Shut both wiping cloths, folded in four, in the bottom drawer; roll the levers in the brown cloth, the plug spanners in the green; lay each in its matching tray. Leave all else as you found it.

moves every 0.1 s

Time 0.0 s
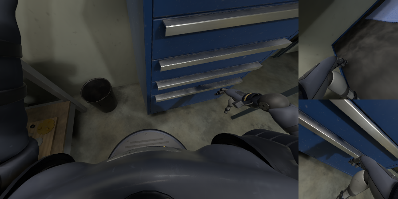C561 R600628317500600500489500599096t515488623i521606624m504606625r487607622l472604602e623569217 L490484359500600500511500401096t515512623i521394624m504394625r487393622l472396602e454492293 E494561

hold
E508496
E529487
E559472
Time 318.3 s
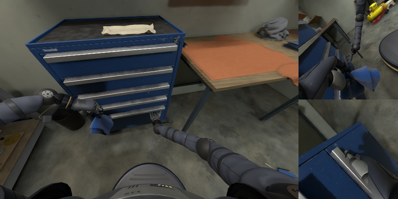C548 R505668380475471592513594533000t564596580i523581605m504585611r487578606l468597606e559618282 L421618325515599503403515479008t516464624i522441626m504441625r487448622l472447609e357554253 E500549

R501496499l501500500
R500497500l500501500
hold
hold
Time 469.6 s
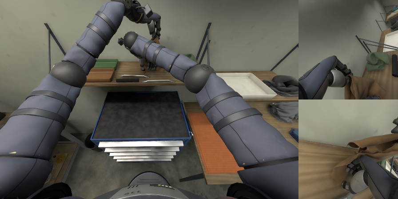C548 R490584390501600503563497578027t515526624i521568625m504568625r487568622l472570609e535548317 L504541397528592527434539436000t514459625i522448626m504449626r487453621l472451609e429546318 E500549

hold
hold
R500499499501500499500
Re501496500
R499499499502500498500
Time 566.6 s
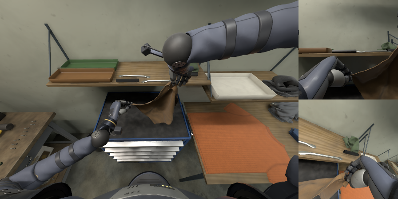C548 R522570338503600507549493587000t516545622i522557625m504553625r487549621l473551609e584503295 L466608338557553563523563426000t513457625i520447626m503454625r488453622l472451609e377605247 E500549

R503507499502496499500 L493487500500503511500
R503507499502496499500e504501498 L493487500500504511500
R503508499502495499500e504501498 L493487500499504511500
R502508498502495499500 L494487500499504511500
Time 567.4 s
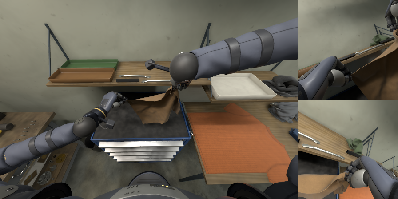C548 R524577338504599513537486592000t516545622i522557625m504553625r487549621l473551609e588506294 L461598338543571556494564424000t513457625i520446626m503454625r488453622l472451609e366585257 E500549

R501508498502496499500 L496489499497505509500
R501507499502496499500 L496489500496505509500
R501506500503495499500 L497489500495505509500
R501506500503495499500 L497489500495505509500
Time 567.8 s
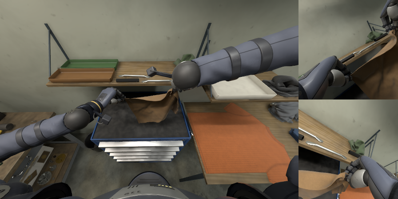C548 R525580338505598517530482594000t516545622i522557625m504553625r487549621l473551609e590508295 L459594338537579549480558421000t513456625i520446626m503454625r488453622l472451609e363576260 E500549

R501507499502495500500 L497490500495506509500
R501507498502496500500 L498491500495506509500
R501507498502496499500 L499491500495505509500
R501507499502495499500 L499491499495505509500
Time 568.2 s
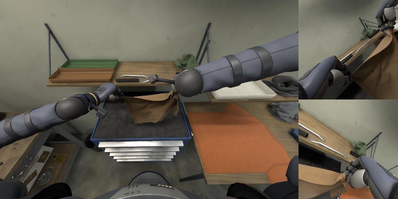C548 R525583338505598520524479595000t516545622i522557625m504553625r487549621l473551609e591510295 L458590338529587540466549420000t513456625i520446626m503454625r488453622l472451609e362569264 E500549

R500507499502495500500 L499491499495505509500
R501506498502496500500e502501499 L499492500495505508500
R501505499502497500500 L499493500496505507500
R500504499502497500500 L499494499497504506500
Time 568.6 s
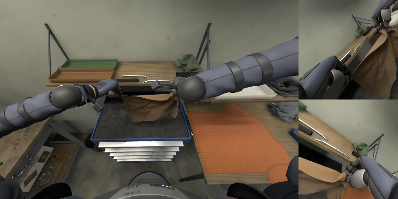C548 R525585337504597523518477596000t516545622i522557625m504553626r487549621l473551609e592511295 L457588337522592533456539419000t513456625i520446627m503454625r488453622l472451609e363566268 E500549

R499504499501497499500 L499495499497502505500
L500497500
R500500500500500500500
L500500500500501500500
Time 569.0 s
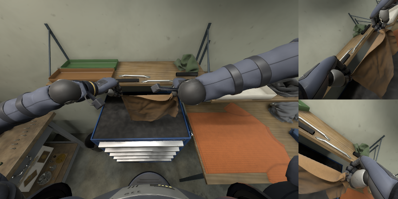C548 R525587337504597525515475596000t516545622i522557625m504553626r487549621l473551609e593512295 L457586337517594529451534420000t513456624i520446627m503454625r488453622l472451609e364565270 E500549

hold
R500500499
hold
hold
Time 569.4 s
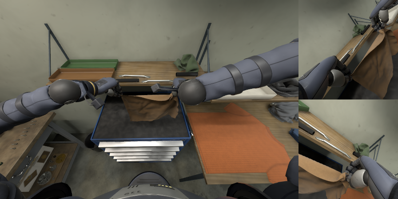C548 R525587337503597525515475596000t516545622i522557625m504553626r487549621l473551609e593512295 L457586337518594529451534420000t513456624i520446627m503454625r488453622l472451609e364565270 E500549

hold
hold
hold
hold
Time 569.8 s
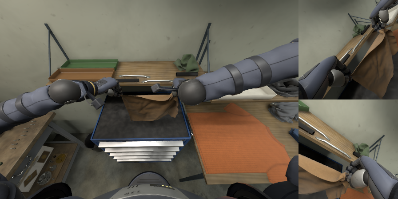C548 R525587337503597525515475596000t516545622i522557625m504553626r487549621l473551609e593512295 L457586337518594529451534420000t513456624i520446627m503454625r488453622l472451609e364564270 E500549

hold
hold
hold
hold
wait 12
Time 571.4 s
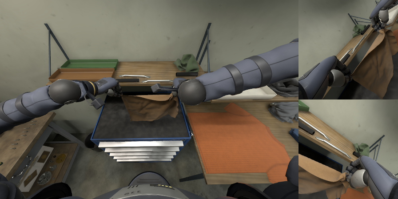C548 R525587337503597525515475596000t516545622i522557625m504553626r487549621l473551609e593512295 L457586337518594529451534420000t513456624i520446627m503454625r488453622l472451609e364565270 E500549

Re508517504
Re514532508 Le499496500
Re514538508
Re512537507
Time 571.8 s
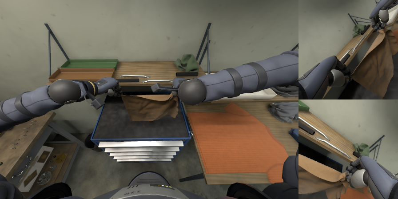C548 R525586337503597524515475596000t516545622i522557625m504553626r487549621l473551609e597522298 L457586337518594529451534420000t513456624i520446627m503454625r488453622l472451609e363563270 E500549

Re510537506
Re508536505
Re504537505
Re502538504
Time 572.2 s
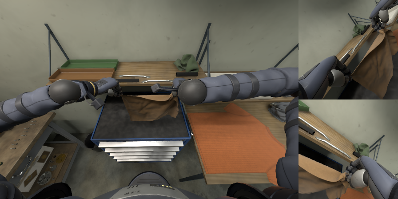C548 R525587337503597524515475596000t516545622i522557625m504553626r487549621l473551609e601539300 L457586337518594529451534420000t513456624i520446627m503454625r488453622l472451609e363564270 E500549

Re503535502
Re500535501 Le500504500
Re499537501
Re495535501
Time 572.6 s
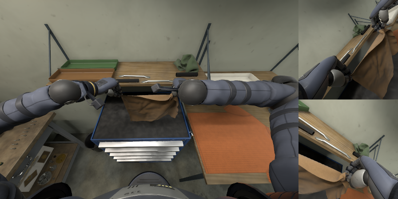C548 R525587337503597524515475596000t516545622i522557625m504553626r487549621l473551609e600554301 L457587337518594529451534420000t513456624i520446627m503454625r488453622l472451609e363565270 E500549

Re497527500
hold
hold
hold
hold
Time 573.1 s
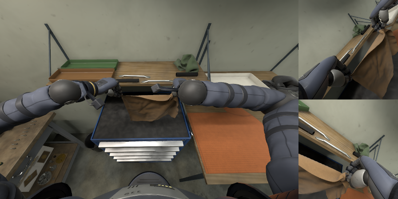C548 R525587337503597525515475596000t516545622i522557625m504553626r487549621l473551609e600561301 L457586337518594529451534420000t513456624i520446627m503454625r488453622l472451609e364564270 E500549

hold
hold
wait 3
R500504496 L500502495500499500500
R500509492 L500506489499498501500
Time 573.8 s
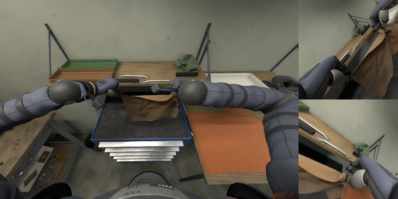C548 R525588337503597525515475596000t516545622i522557625m504553626r487549621l473551609e600561301 L457587336517594529451534420000t513456624i520446627m503454625r488453622l472451609e363564270 E500549

R500515487 L500512485498498501500
R500518485 L501517485497498501500
R500523488500500499500 L501524491498497501500
R499527493 L500529497499497500500
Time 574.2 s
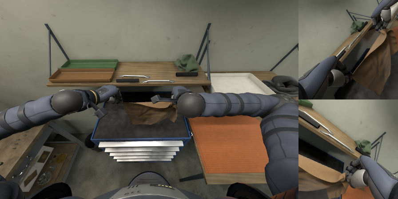C548 R525595332504597525515475596000t516545622i522557625m504553626r487549621l473551609e600566300 L457594331515595527453531417000t513456624i520446627m503454625r488453622l472451609e363567268 E500549

R499530497501499499500 L500531503501496500500
R500530500e503513494 L500530506502496500500e503513499
R501529501502499500500e502510494 L500529510502497499500
R500528503 L500527514502497499500
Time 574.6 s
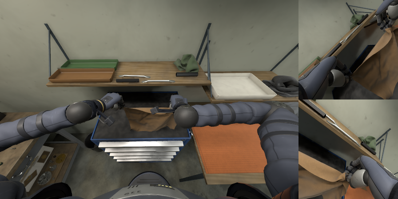C548 R525608331504596527514473595000t516545622i522557625m504553626r487549621l473551609e600572297 L457607333514594529458533415000t513456624i520446627m503454625r488453622l472451609e364572267 E500549

R500528506 L500524519502498499500
R500526512501500500500 L500521523502498499500
R501524518 L499519525
R500521522501499500500 L500518525501498500500
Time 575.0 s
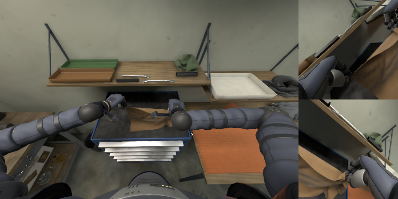C548 R525619336504596528513472595000t516545622i522557625m504553626r487549621l473551609e601576295 L457616343515594532461535415000t513456624i520446627m503454625r488453622l472451609e368579270 E500549

R500518524501499500500e499502500 L501518525502498499500
R500517524e497501502 L501519524502498499500
R500517523501500500500e496503502 L500519524500498500500
R501518522e496505501 L500519524
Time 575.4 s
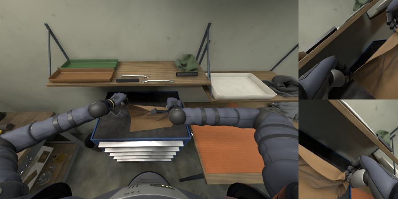C548 R525627346505596529513471595000t516545622i522557625m504553626r487549621l473551609e599578296 L457625353514593533464536414000t513456624i520446627m503454625r488453622l472451609e372584274 E500549

R500518523e495504502 L500519523500498500500
R500518524e494504503 L500520522500498500500
R500518524500499501500e494504503 L500520523499498501500
R501518524 L500519524
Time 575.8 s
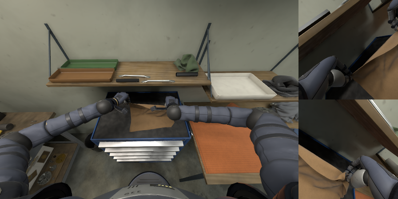C548 R525635357504596529512471595000t516545622i522557625m504553626r487549621l473551609e597580297 L457633364513594533465535413000t513456624i520446627m503454625r488453622l472451609e378588278 E500549

R501518523 L500519524500498500500
R501518523499500500500 L500520524500498500500
R500518523 L500519524499498501500e515503515
R499518524499500500500 L499519524498498501500e516500517
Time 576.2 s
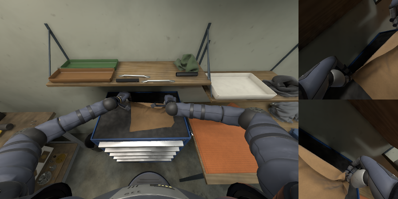C548 R525643367504596527512472595000t516545622i522557625m504553626r487549621l473551609e592582299 L457642374512594532467534412000t513456624i520446627m503454625r488453622l472451609e384591284 E500549

R499518523498499500500 L499518524497498501500e517502516
R500518523497499501500 L500519524496498501500
R501518523497500501500 L500519524496498501500
R501518524497500500500e484502507 L499518525497498502500
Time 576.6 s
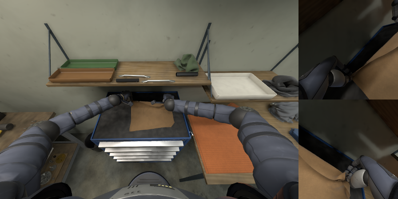C548 R525651377503597523511477597000t516545622i522557625m504553626r487549621l473551609e587584301 L457650385510596527469528409000t513456624i520446627m503454625r488453622l472451609e392592291 E500549

R500517524498499500500e482501508 L500518525497498502500
R500516525497499500500 L500518525497497501500
R500515524497500501500 L500517523496496501500
R501513522497500501500 L500514520495496502500
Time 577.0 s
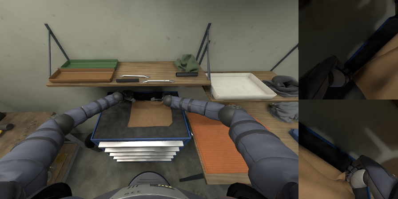C548 R525659388502598519511481598000t516545622i522557625m504553626r487549621l473551609e578585305 L457659395507597522473523406000t513456624i520446627m503454625r488453622l472451609e404591299 E500549

R501510517497499500500 L500510517496497502500
R500506513498499500500 L500507513497497501500
L500503507
R499500501
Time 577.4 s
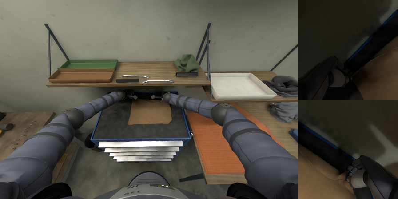C548 R525662393502599515510485598000t516545622i522557625m504553626r487549621l473551609e572586306 L456662400505598517476518405000t513456624i520446627m503454625r488453622l472451609e412590303 E500549

hold
hold
hold
hold
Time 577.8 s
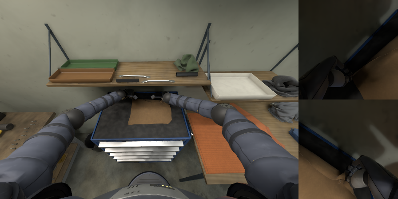C548 R525662393502599515510484598000t516545622i522557625m504553626r487549621l473551609e572586306 L457662400504598517476518405000t513456624i520446627m503454625r488453622l472451609e412590304 E500549

hold
hold
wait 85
Rt501511495i499491497m500496498r500502501l500502500 Lt503483493i500513495m501503498r500499500l500499500
R501499500t500500499i499498499m500503499r500508501l499506500 L500499500t502495497i501504498m500495499r499492500l498493501
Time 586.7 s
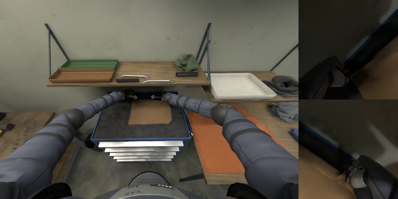C548 R525662393502599515510484598000t516545623i522557625m504553626r487550621l473551609e572586306 L457662400504598517476518405000t514456624i520446627m504454626r488453622l472451609e412590304 E500549

R501499501t499487502i499506500m500511500r500516501l499514501 L500498501t502509500i501491500m500487500r500486500l499484501
R500498501t499483502i500509500m500512500r500512500l500514500 Lt501514500i500489499m499484500l501484500
R500498501499501500500t499484501i500509500m500511500r500508499l501510500 L501498501t501516500i500488499m500487501r501492499l501490499
R500497501t500492500m500505500r500504499l501505499 L501498501500501500500t500509500i500495499r500494500l501496499
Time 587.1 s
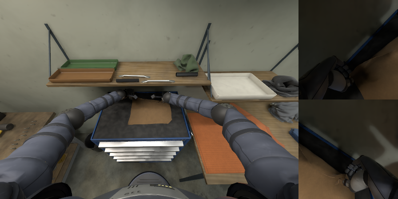C548 R525662393502599515510485598017t515532624i521564625m504563625r487563622l472565610e572586307 L457662401504598517476518405012t515466624i521438626m503440625r488440622l472435610e412590304 E500549

Rr500503500 L500498501t500503500i500499500m501498500
R500498500 L500498501i500502500
Lt500499500
hold
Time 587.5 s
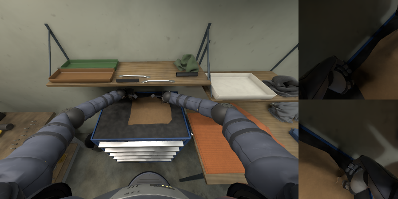C548 R526661394502599515511485598025t515527624i521567625m504567625r487567622l473568609e572585307 L457661401505598517475518405020t515471624i521436625m504436625r488435622l472433609e412589304 E500549

Ri500499500
hold
hold
hold
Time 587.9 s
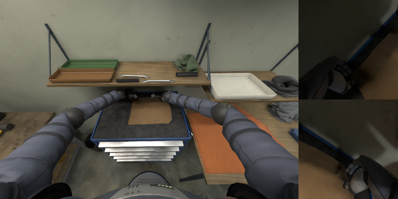C548 R526661394502599515511485598024t515527624i521566625m504567625r487567622l473568609e572585307 L457661401505598517475518405020t515471624i521436625m504436625r488435622l472433609e412589304 E500549

L500499500501500500500
R500496499503499500500 L500496499503500500500
R500492498506498500500 L500491498506500498500
R501489496508497500500 L500486495510500497500
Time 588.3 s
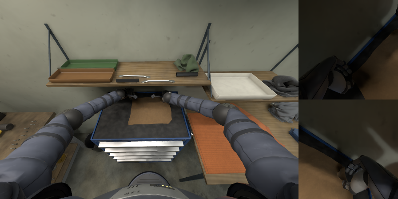C548 R526659393502598519509481598024t515527624i521566625m504567625r487567622l473568609e574585306 L457659401505597522475522406020t515471624i521436625m504436625r488435622l472433609e410590302 E500549

R501486493510496500500e518497495 L500484490512500497500
R501483486510494500500 L502481477511502497500e471513476
R502481478509492500500 L503479463507504498500
R504483469506491500500 L504482453504505498500
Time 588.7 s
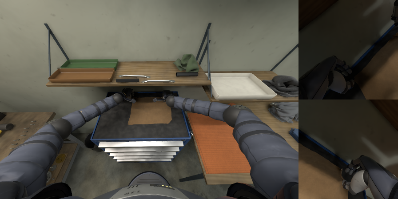C548 R526653390500595531502469595024t515527624i521566625m504567625r487567622l473568609e585584302 L457652395509593535475536410020t515471624i521436625m504436625r488435622l472433609e398595292 E500549

R504485462504491500500 L504485449503505499500
R505485460504491500500e534492481 L504485450502505499500
R506484460503491501500 L504482452501505499500
R506481462501491500500 L505479454500505500500
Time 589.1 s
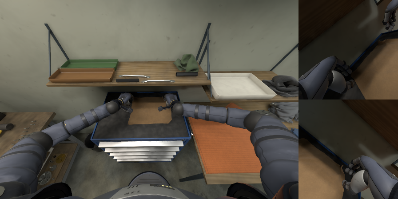C548 R528645372495592538488462592024t515527624i521566625m504567625r487567622l473568609e599581294 L459643372514591538469541414020t515471624i521436625m504436625r488435622l472433609e385596280 E500549

R505477464500491500500 L506476455498506501500e476484485
R505475466499492500500 L506472457497506501500e478479490
R505474467498492500500 L506468459497506501500
R504473468498492500500 L507464463498506501500
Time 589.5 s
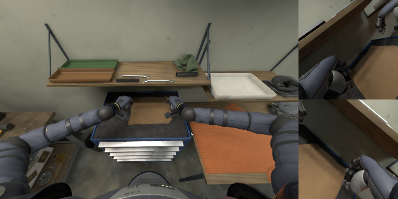C548 R530635357490593537477462590024t515527624i521566625m504567625r487567622l473568609e611574286 L462631353516592535461539416020t515471624i521436625m504436625r488435622l472433609e375589274 E500549

R503471470499491499500 L507461468498506501500
R502468473499491499500e518476485 L508457474497505501500
R502465477498492500500e517474485 L508452481497503501500
R503463482498493500500e513475486 L507451486497501501500
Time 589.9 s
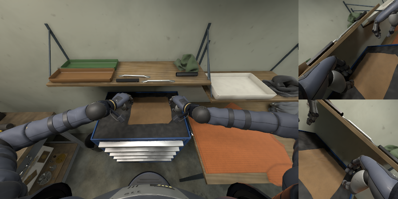C548 R531621345487593534466463587024t515527624i521566625m504567625r487567622l473568609e619565279 L465613342517593532456536418020t515471624i521436625m504436625r488435622l472433609e371581275 E500549

R503461486498495499500e512474488 L506451490497500501500
R502459489498497499500e509475491 L506450494497500501500
R502457491497497499500 L507449499497499501500
R501457494 L507450506498498501500e512477527
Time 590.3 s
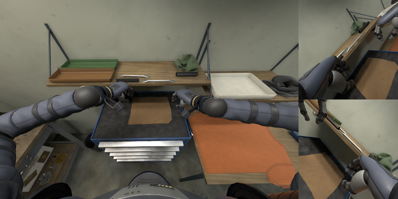C548 R532603339486594530460466585024t515527624i521566625m504567625r487567622l473568609e623554274 L467591339515595528456532416020t515471624i521436625m504436625r488435622l472433609e373572283 E500549

R501458497498498499500 L507452515498497501500e516475529
R501458502498499499500 L506459525496494502500
R501458506498500499500 L506467533495491502500
R500460513496501499500 L505476542494488502500
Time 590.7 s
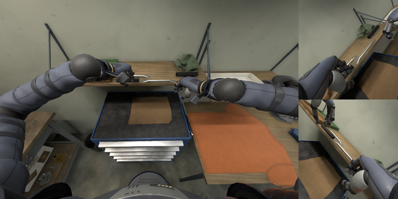C548 R532587339487595528459469586024t515527624i521566625m504567625r487567622l473568609e623546273 L470575347511596525461528412020t515471624i521436625m504436625r488435622l472433609e382562296 E500549

R499463520495502498500 L504484548493487503500
R498471530493503497500e485477522 L503491549492487503500
R498480536492504497500 L502498546491486502500
R497489533492506497500 L501510539491487502500
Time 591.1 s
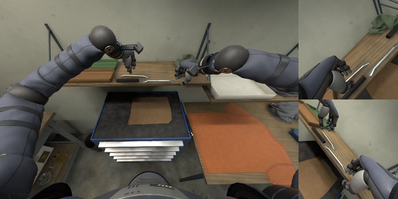C548 R532572351491598519461479590024t515527624i521566625m504567625r487567622l473568609e617537282 L471569368503599513480513403020t515471624i521436625m504436625r488435622l472433609e396557308 E500549

R497496526493508497500 L501520532492489502500
R497499519494507497500 L501523522493491502500
R497499512496505498500 L501521513495494501500
R498499506498503499500 L500513506498497500500
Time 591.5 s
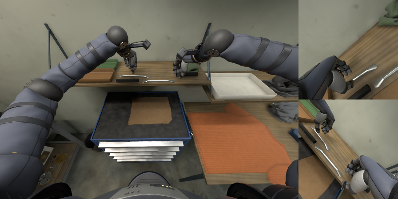C548 R531571359497599510470490595024t515527624i521566625m504567625r487567622l473568609e610534290 L472577378500600502493502400020t515471624i521436625m504436625r488435622l472433609e405557312 E500549

hold
hold
hold
hold
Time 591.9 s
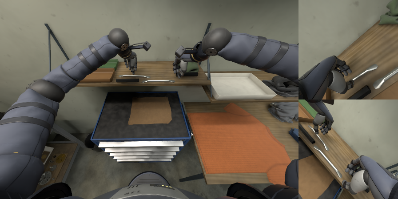C548 R531571360497600509471490595024t515527624i521566625m504567625r487567622l473568609e609534291 L472578378500600501494501400020t515471624i521436625m504436625r488435622l472433609e406558312 E500549

hold
L500502500
L500504500
L501507500499500500500
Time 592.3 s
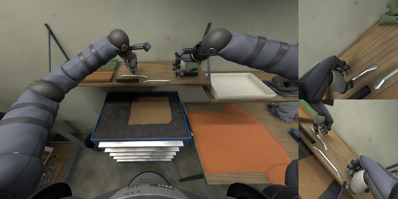C548 R531571360497600509471490595024t515527624i521566625m504567625r487567622l473568609e609534291 L472579378500600502494502400020t515471624i521436625m504436625r488435622l472433609e406558312 E500549

L501509500
L501511499e498502499
L500511499
L500508500
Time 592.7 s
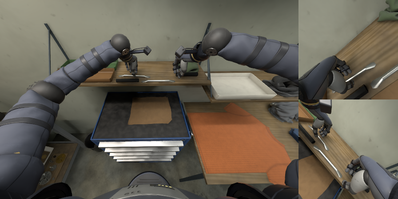C548 R531571360497600509471490595024t515527624i521566625m504567625r487567622l473568609e609534291 L472583378500600501494501400020t515471624i521436625m504436625r488435622l472433609e405560311 E500549

L500506500499500501500
hold
L500500500500500500500
hold
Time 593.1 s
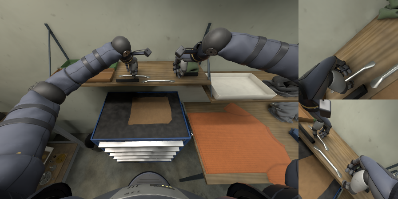C548 R531571360497600509471490595024t515527624i521566625m504567625r487567622l473568609e609534291 L472585378499600500494500400020t515471624i521436625m504436625r488435622l472433609e405560312 E500549

hold
hold
Lt500496500i500505500m500505500r500505500l500505500
hold
Lt500496500i500505500m500505500r500506500l500505500
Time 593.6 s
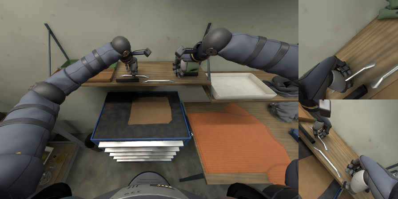C548 R531571360497600509471490595024t515527624i521566625m504567625r487567622l473568609e609534291 L472585378500600500494500400012t515467624i521440625m504440625r487439622l472438609e405560312 E500549

Lt500497500i500505500m500505500r500506500l500506500
Lt500497500i500505500m500505500r500506500l500505500
Lt500497500i500505500m500505500r500506500l500506500
Lt499500500i500501500m500501500r500505500l500506500
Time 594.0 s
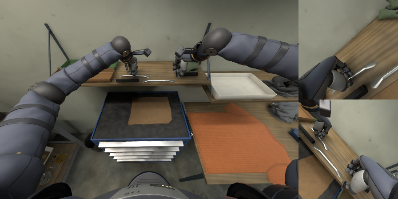C548 R531571360497600509471490595024t515527624i521566625m504567625r487567622l473568609e609534291 L472585378500600500494500400006t515466624i521445626m504444626r487447622l472444609e405560312 E500549

Lt501490497i499505498m500502498
L500501499t501493497i499503498m500501498
Lt501492498i500504499m500503499r500502499l501502500
Lt500494499i500504499r501504498
Lt500495499
